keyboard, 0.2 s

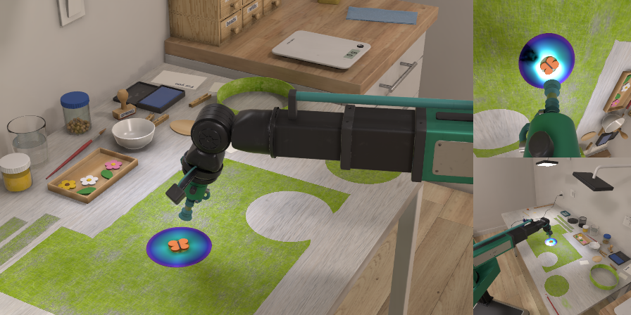R -103 817 1143, -30 95 5, -94 -30 18, 40. Camera 1647, -1 52 85, 100 1 0

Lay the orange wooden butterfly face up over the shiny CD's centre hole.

> d19 r36 s4 i2 j8
